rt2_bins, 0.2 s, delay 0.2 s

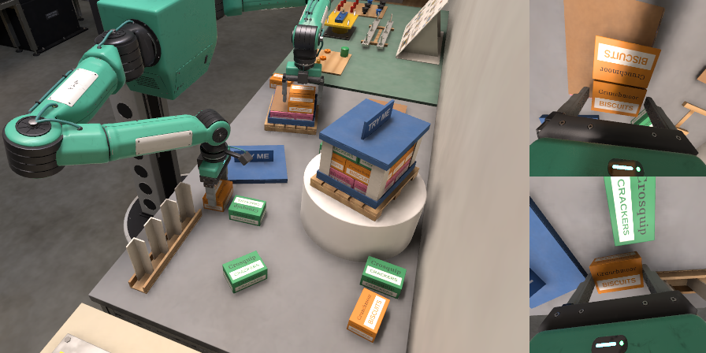R 395 -349 38, 0 0 -100, 13 -99 0, 85. L 487 92 109, 0 -2 -100, 97 24 0, 103. Base. Camera 813 -1029 778, -29 70 -66, 92 38 0

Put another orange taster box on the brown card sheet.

0 128 154 153 127 127 130 77 129 161 137 128 128 128 16 128 128 128
